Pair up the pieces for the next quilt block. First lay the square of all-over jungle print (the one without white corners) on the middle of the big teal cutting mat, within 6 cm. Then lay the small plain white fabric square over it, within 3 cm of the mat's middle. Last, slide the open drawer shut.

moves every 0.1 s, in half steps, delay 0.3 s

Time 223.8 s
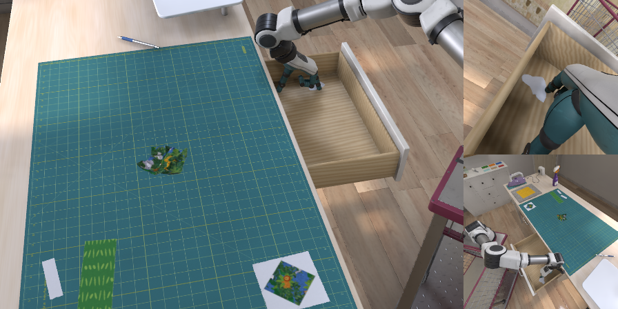C546 R546761573493600499599507514073t515488623i514608622m506544574r490540566e606670538

Ri503494503
R503504503i503493503
hold
R501504504i503493503
R500504504
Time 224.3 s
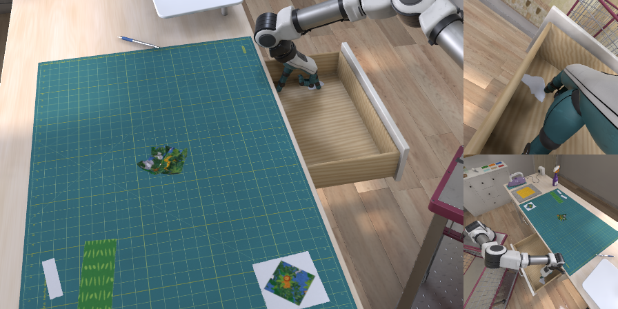C546 R546761573493600499599507514073t515488623i515607623m506544574r490540566e606671538

R500504504503498503500
R501506504508498505500
R503504501513500506500
R502504499515500507500
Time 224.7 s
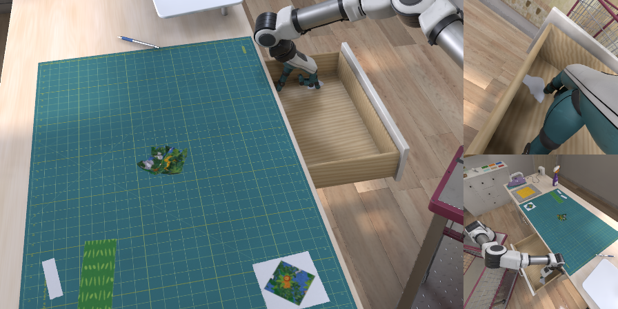C546 R546761574493600499599507514072t515488623i516605624m506544574r490540566e606671538

R502502499518500508500
R502500499518500508500
R501500497517500506500e489470483
R501496497515500505500i500498501e475456467
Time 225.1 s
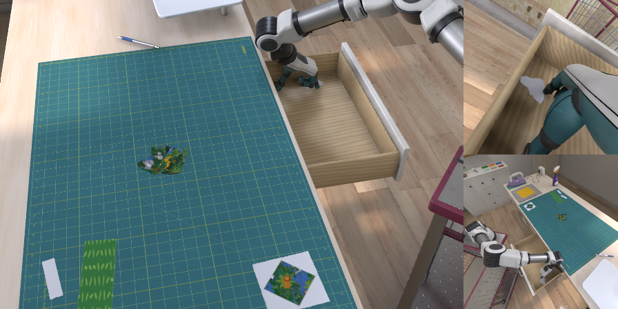C546 R546761574492599509599507515071t515488623i516604624m506544574r490540566e606668538

R502494499512500504500i500499500e467452459
R503492501510500503500i499500500e467458459
R501488504505500502500e479474474
R502488506503500503500i499502499
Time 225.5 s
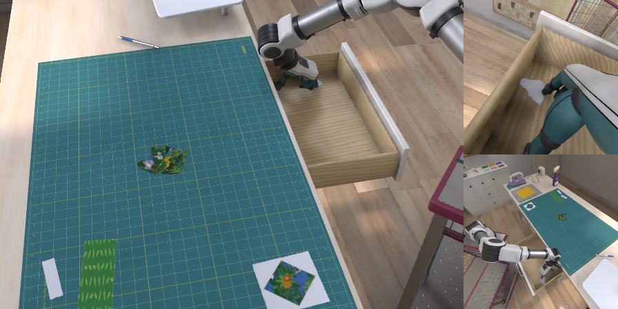C546 R546760574490597521599507515070t515488623i517602625m506544574r490540566e604661534

R503492503i498502499
Ri498503499
hold
Ri500503499
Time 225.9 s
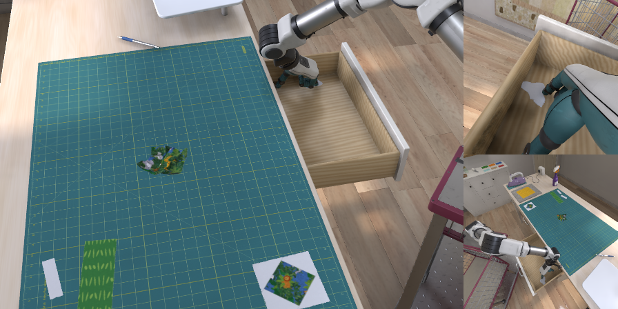C546 R546759575488596525598508515070t515488623i516602625m506544574r490540566e600655528

hold
hold
R504496499497496499500
R505496496497490499500e512502510
R505494496496486500500e524506519
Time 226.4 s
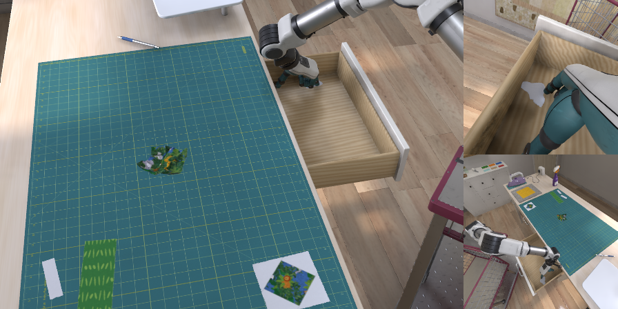C546 R546759575488596525598508516072t515488623i515606624m506544574r490540566e600655528

R506492498491482499500e530510523
R504490499489476498500e533512526
R504492499486472497500e533516526
R505494502486474497500e529518526
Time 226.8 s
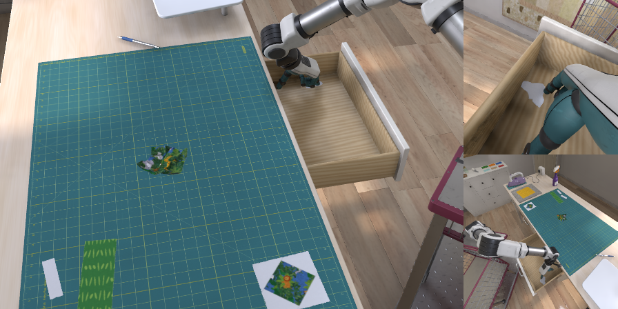C546 R546758574487597521597508523072t515488623i515606624m506544574r490540566e602655530

R504496505488474496500e522514518
R503500503487472494500
R504502500487472494500
R506504500490476495500
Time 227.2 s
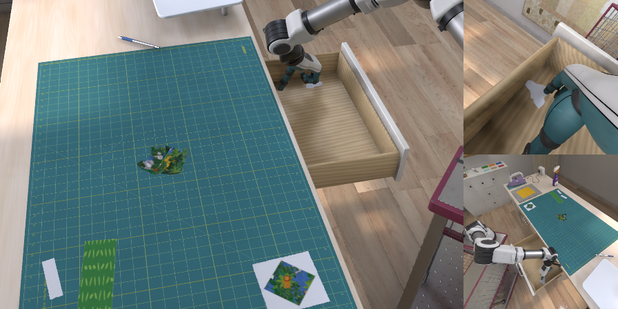C546 R547757574487599509591509540072t515488623i515606624m506544574r490540566e610657535

R506504498492478495500
R504502499494482496500
R504502499495488498500
R504504499
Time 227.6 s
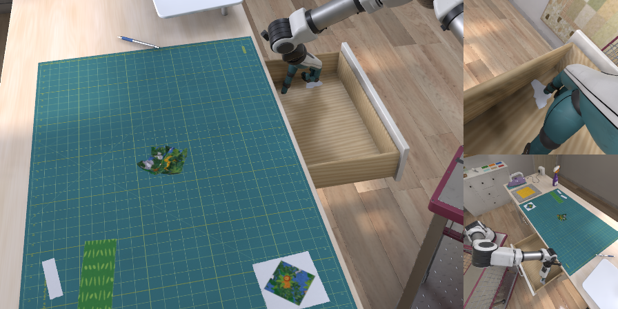C546 R548758573490600499582509556072t515488623i515606624m506544574r490540566e612658537

R504506500498498501500
R504508500
R504510500498500501500
R504514500
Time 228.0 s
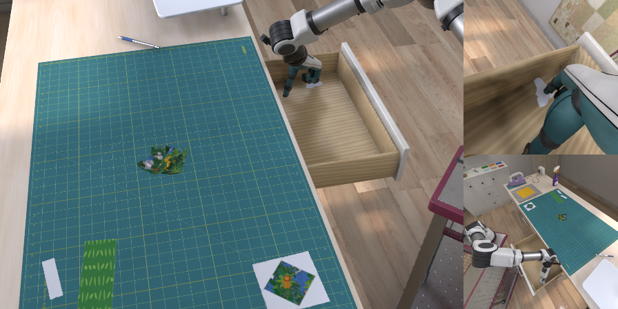C546 R548760573493600495578509562072t515488623i515606624m506544574r490540566e613659537

R504516500497502503500
R504518500
R504520500496500506500i502499501
Ri503498501
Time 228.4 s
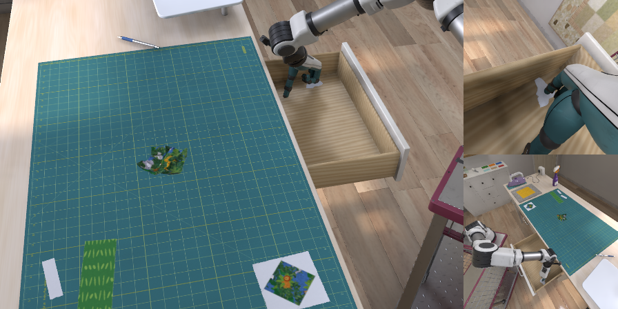C546 R548760573494600495577508563072t515488623i514606623m506544574r490540566e613659537

Ri504497502
Ri504496502
Ri505496502
R503518501i505495503
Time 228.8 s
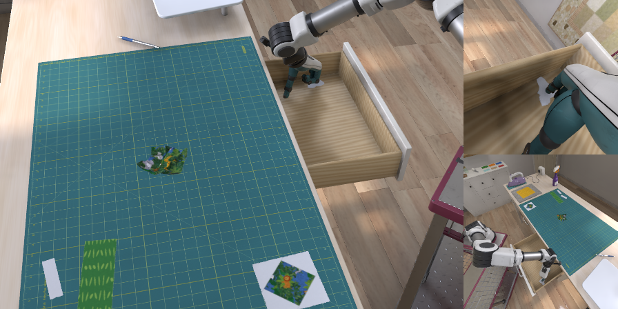C546 R548761573494600496578507563073t515488623i513608622m506544574r490540566e612659537

R499516513i505494503
R496516525i506493503
R499516520
R501516508i507493503
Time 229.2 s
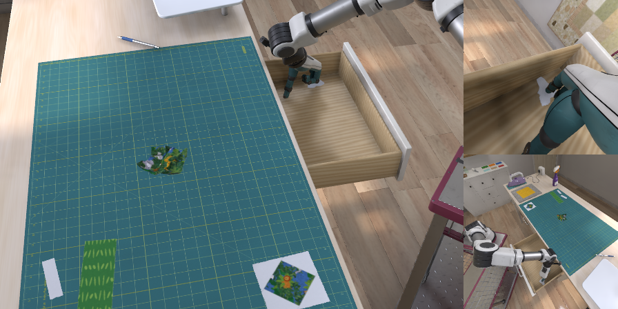C546 R548761573494600496578507562073t515488623i513608622m506544574r490540566e612660537

hold
Ri507492503
Ri507492504
Ri507492504
Ri507491504
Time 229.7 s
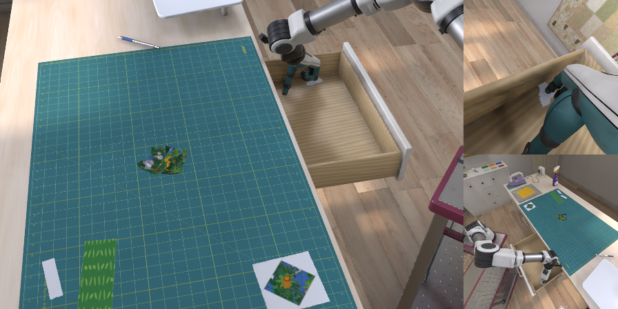C546 R548761577494600496578507562073t515488623i514607623m506544574r490540566e611661538

Ri507491503
R502510499494498507500
R501502497i507492503
R500496496496498506500
R500490496
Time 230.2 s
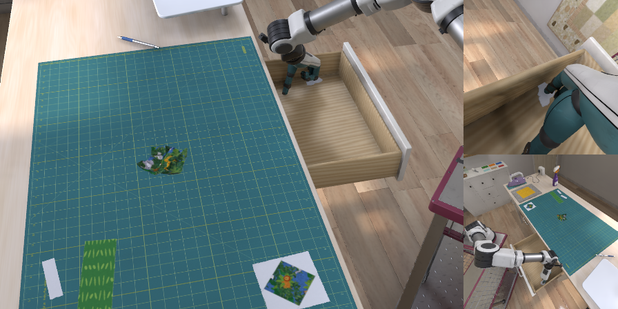C546 R548760577494600496578507562072t515488623i515606623m506544574r490540566e611661538

R504490494497494503500i500501500
R506490493497488503500i497506498e523498511
R510488492497480503500i495509497e536502516
R514488491497474503500i495507497e539494513
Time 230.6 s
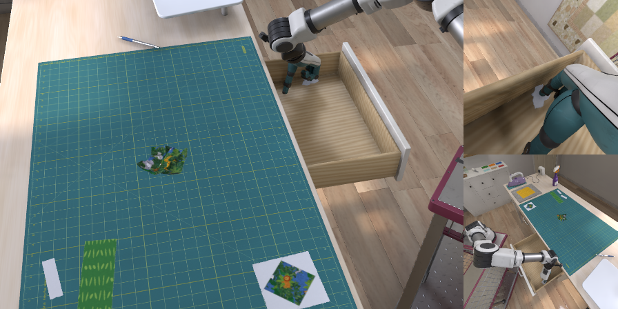C546 R548759576494600495578508562067t515488623i521596627m506544574r490540566e612660538

R517490487497470503500
R517490483497468503500
R519490482497466503500
R522490483499466503500
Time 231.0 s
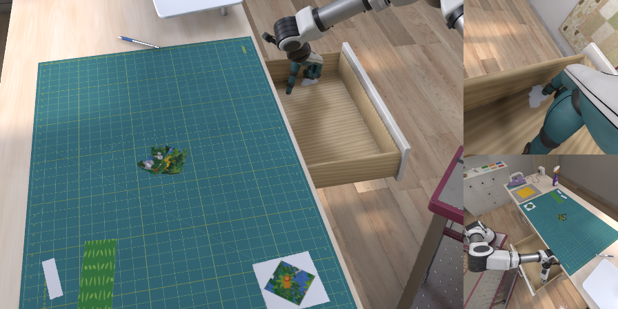C546 R549758574493599493569510572070t515488623i517603625m506544574r490540566e619658540

R523492483498466501500
R521494482496466501500
R522494483496466501500
R522496485496466501500
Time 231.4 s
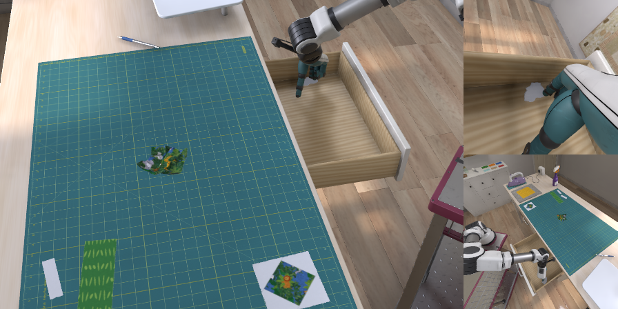C546 R553756571493599490549512586070t515488623i515601625m506544574r490540566e627653540

R522498485496466501500
R521498488496466501500
R521500492496466501500
R521502494496466501500
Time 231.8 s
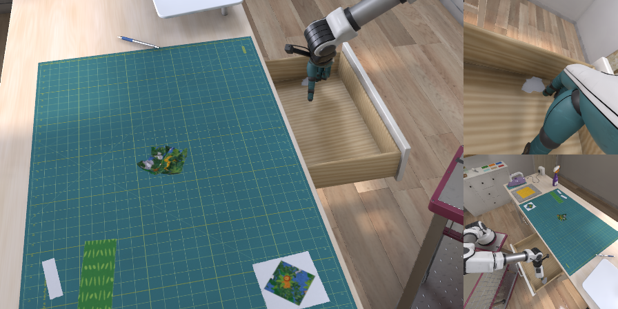C546 R557756567496599486525515596070t515488623i515601625m506544574r490540566e635649540

R520502497496468501500
R516502498498472501500
R513502500498478501500
R511500500498484501500
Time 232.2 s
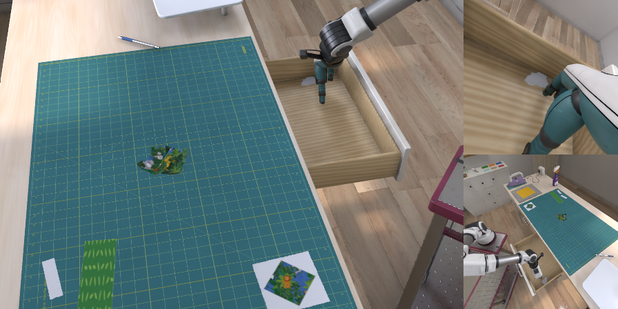C546 R561756564500599483499517599070t515488623i515601625m506544574r490540566e644647540

R507498502498492501500
hold
R502498499500500500500
hold
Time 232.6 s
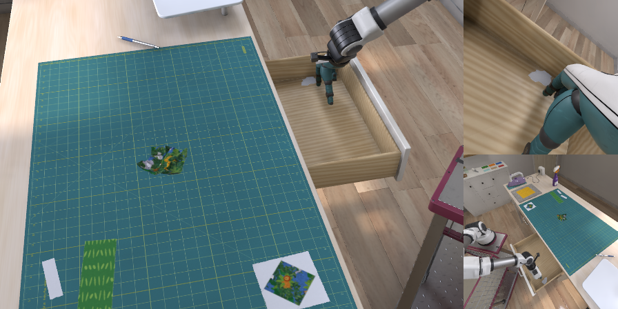C546 R564757564503598482483518597070t515488623i515601625m506544574r490540566e649647541

hold
R503496501
R501496502503500501500
R496496508505500502500
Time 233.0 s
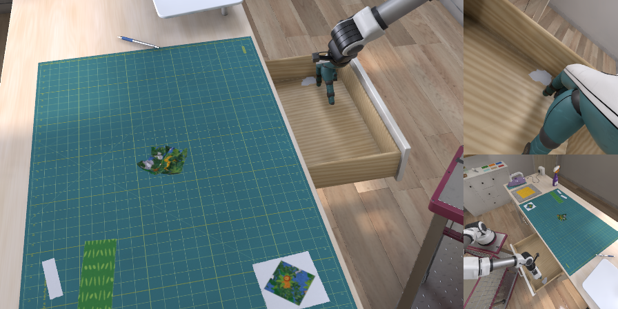C546 R564757564503598482482519596070t515488623i515601625m506544574r490540566e650647541

R492496514507500502500
R488498519509500501500
R485502523509500501500
R484504521509500501500
R487506516507500502500
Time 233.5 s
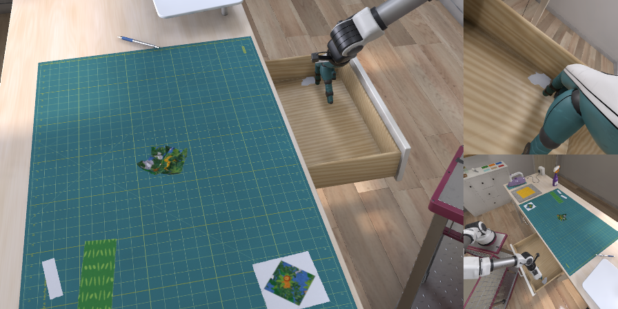C546 R563757566502599485481515597070t515488623i515601625m506544574r490540566e649647541

R493508511507500502500
R498508507505500502500
R500506500
R501506497
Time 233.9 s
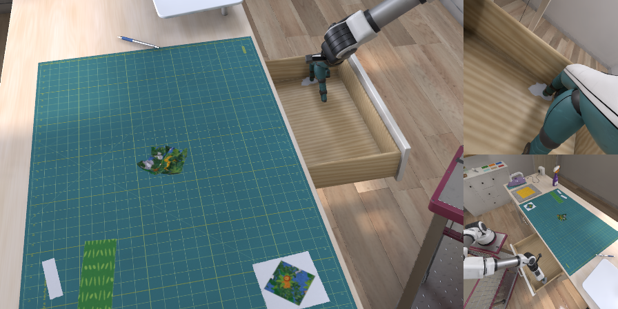C546 R559758570502600491481510598070t515488623i515601625m506544574r490540566e645649542

R502504495i500505498
R505504492
R507502485i501505498
R507500478i501504499
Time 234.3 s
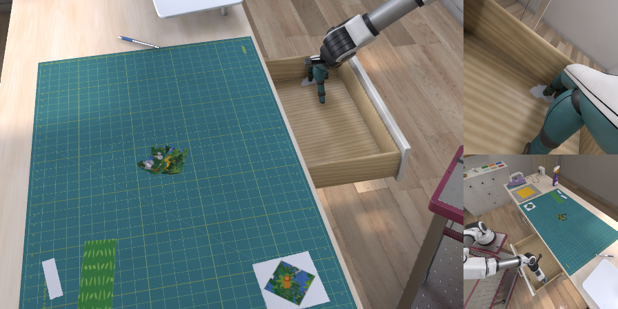C546 R559760571501600493481507598070t515488623i515602625m506544574r490540566e644651542

R507500474i500503499
R509500473i500503499
R509500473
R508498476i500499500
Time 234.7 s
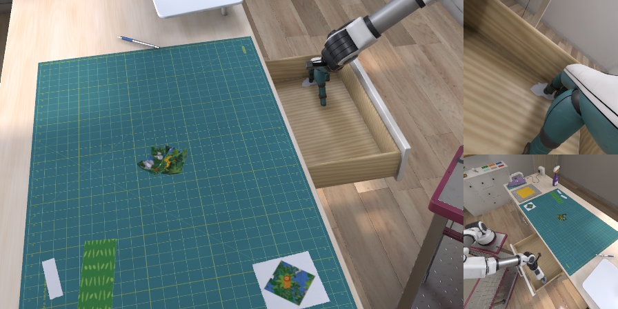C546 R559760568501600494481506598072t515488623i515606624m506544574r490540566e644650542

R508498476i500497501
R508498476i500496501
R507498474i500496502
R507498474
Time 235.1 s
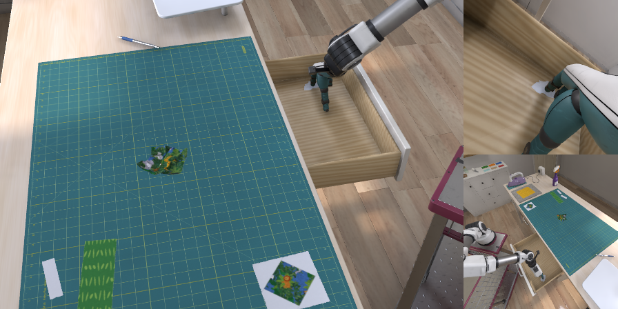C546 R561760563501600493481507598074t515488623i515610622m506544574r490540566e645649542

R507498474
R507498474i500496502
R507500474
R507500474
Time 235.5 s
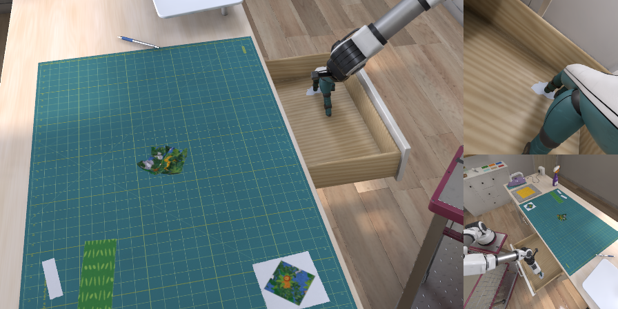C546 R562760557501600493481507598073t515488623i515608623m506544574r490540566e645648541

R507500474
R506502476i501498501
R504502483
R504500488
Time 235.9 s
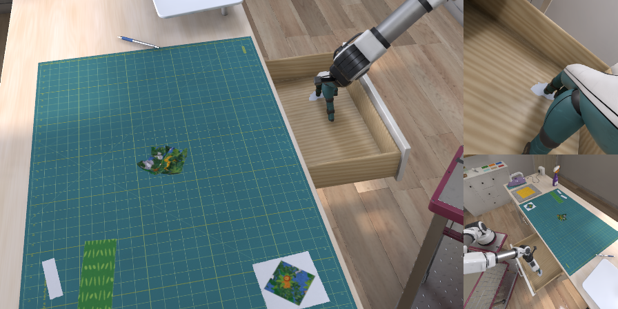C546 R563760552501600494481506598072t515488623i515605624m506544574r490540566e644647540

R504496492
R503490497e497490493
R503486501495500498500
R501486502490500497500i500501500
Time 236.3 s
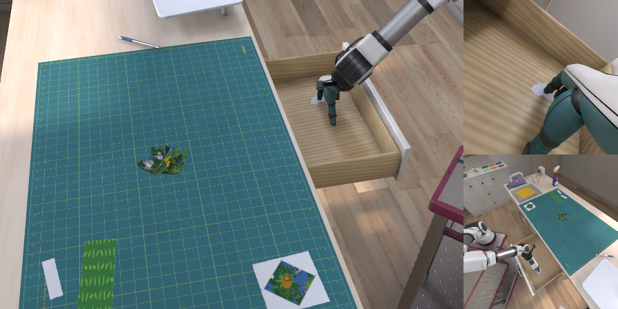C546 R563760548501600494481506598072t515488623i515606624m506544574r490540566e644646540

R503486501484500497500
R502482499480500497500i499502499
R503480497475500496500
R502480495471500496500
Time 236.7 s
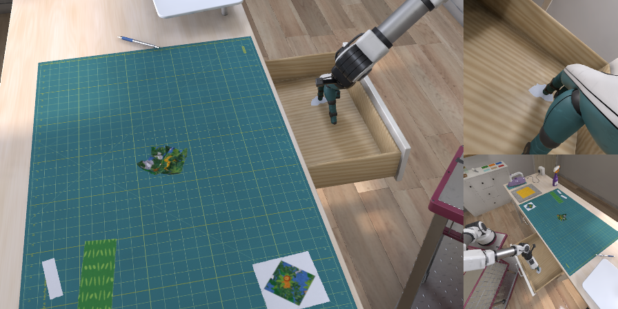C546 R564759547502599490481510598071t515488623i516604625m506544574r490540566e644644539

R504482492470500494500i500503499
R504484492470500494500
R504488492471500496500
R502490495471500496500
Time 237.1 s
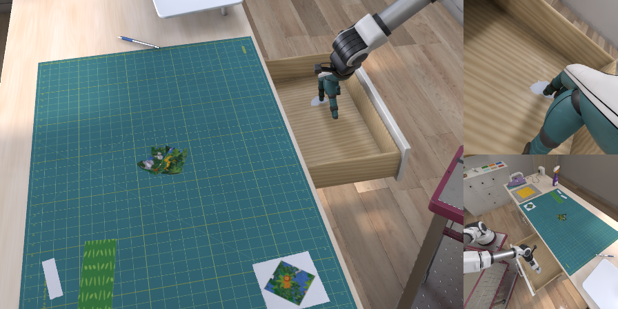C546 R564755546505596473482528594070t515488623i515603625m506544574r490540566e648644539

R501492497473500495500
R502494499475500496500
R503496501482500496500
R501496504486500497500
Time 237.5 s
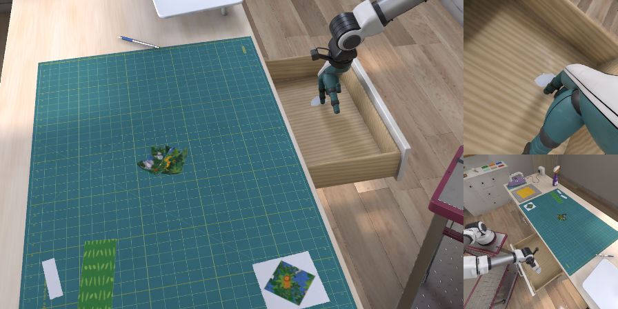C546 R564753544508588453483548586072t515488623i515605624m506544574r490540566e652648542

hold
hold
hold
R503502497510500503500
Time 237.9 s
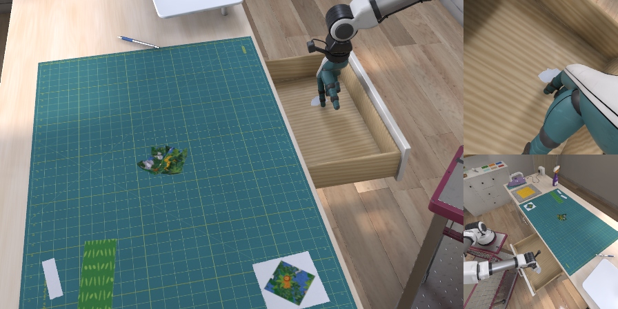C546 R564752543511580441485560578072t515488623i515605624m506544574r490540566e653654545

R504506494521500505500
R506508493527500505500
R504508494527500505500
R503508497520500503500
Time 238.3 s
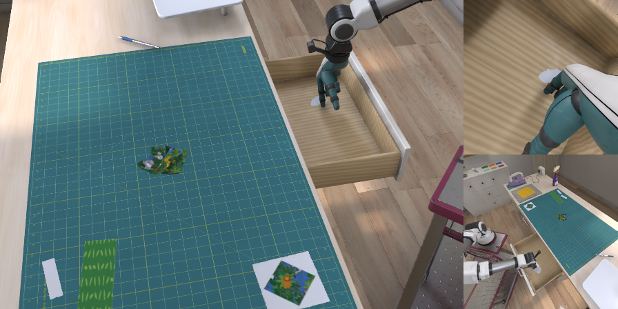C546 R564753543510582443484557580072t515488623i515605624m506544574r490540566e653654544

R502506499512500504500
R501504504507500502500
R502502506
R502502510
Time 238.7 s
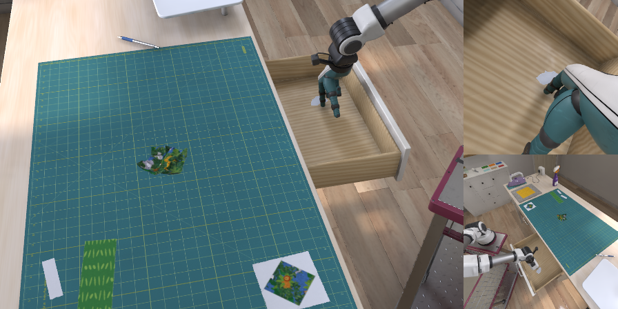C546 R564755543508591458483543589072t515488623i515605624m506544574r490540566e650647541

R502502512i500504499
R502502512
R502502510i500507498
R501502508i500509497
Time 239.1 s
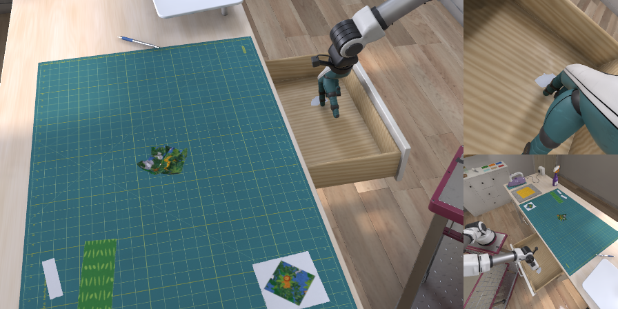C546 R564755544507592461483540590070t515488623i515602625m506544574r490540566e649646540

R500502506i501508497
Ri501507498
hold
hold
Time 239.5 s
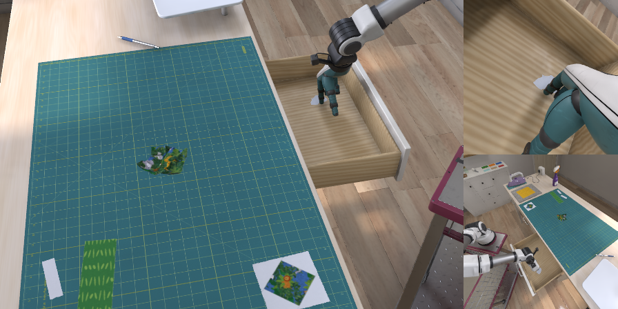C546 R564756546507592461483540590071t515488623i515604624m506544574r490540566e649646540

hold
Ri501504499
hold
Ri501505498
hold
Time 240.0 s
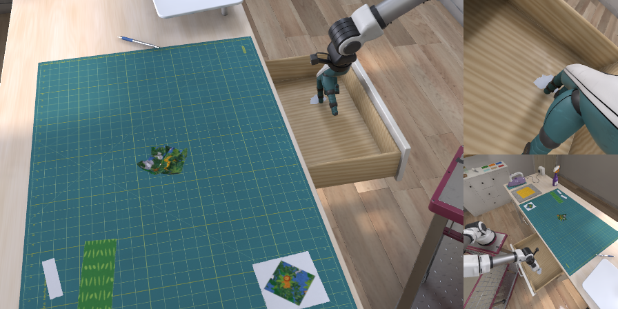C546 R564755546507592461483540590072t515488623i515606623m506544574r490540566e649647541

Ri501504498
hold
R504498505494500500500
R502498510491500499500
R499496515493500498500
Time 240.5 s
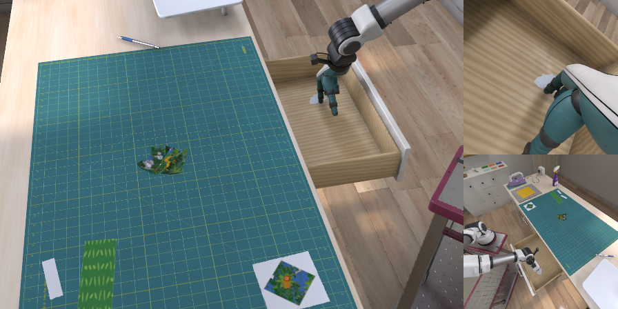C546 R564756546507592461483540590072t515488623i515606624m506544574r490540566e649647541

R500496517
R500496517
R501494519501500502500
R498494518505500502500i499503499
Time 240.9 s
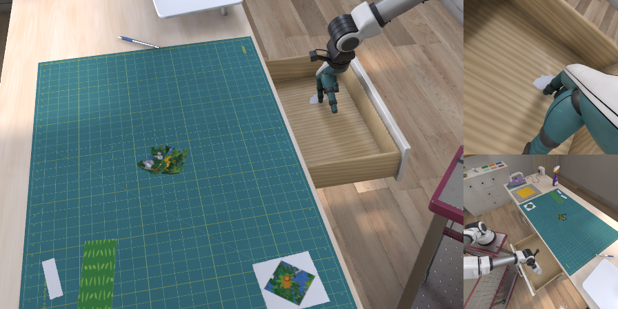C546 R563755548508590458483543589071t515488623i516604624m506544574r490540566e650648542

R498492518509500501500i499500500
R497492516511500502500
R499492515511500502500
R500494513510500503500
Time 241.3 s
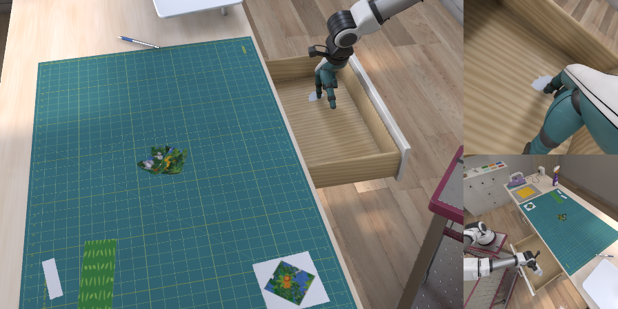C546 R563755552507591459483542589072t515488623i516606623m506544574r490540566e650649542

R501496508507500502500
R501496504504500500500
hold
hold
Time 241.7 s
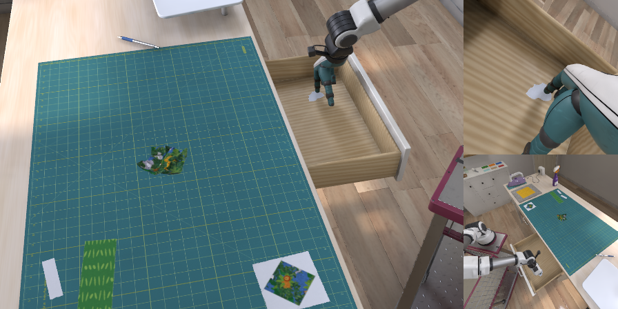C546 R562754555506594466482534592072t515488623i515606623m506544574r490540566e649647541

hold
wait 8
R501498504i500499500
R503498507t500505502i500495502m500500499r500500499
R501498508t500504501m500500499r500500499
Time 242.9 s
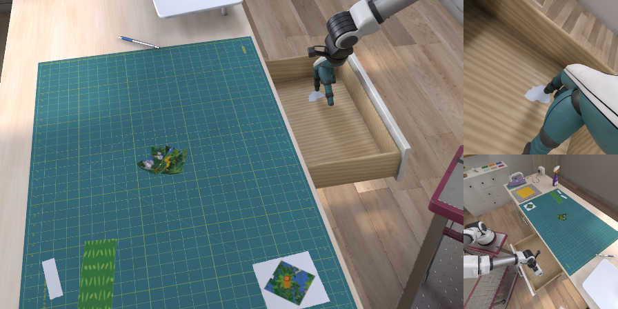C546 R562754556506595468482533593072t515488623i515606623m506544574r490540566e649646540

R501496508t500504501i500493501m500500501r500500501
R501498508t500504501i500495501m500500501r500500501
R502498510t500508502i500492502m500500498r500500498
R501498508t500505500i500497500m500500499r500500499
